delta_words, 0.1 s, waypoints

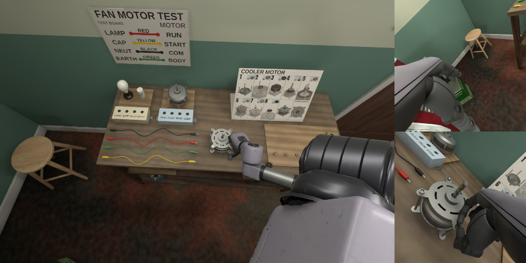R 183 876 323, 0 100 -1, -18 0 98, 0, tips 14 35 108, 22 54 110, 5 45 62, -12 42 56, -28 40 51. L -313 756 -351, 0 100 0, 91 0 -42, 96, tips 15 12 123, 26 -105 124, 5 -106 125, -16 -106 122, -40 -102 103. Base. Head -57 65. Camera 953, 0 91 42, 100 0 0

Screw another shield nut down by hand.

R left 1 down 1 near 2 cw 28 open 1t502507497i499492495m500500500r500500500l500500500 L left 1 tipaway 0t500500500i500500500m500500500 B500500500
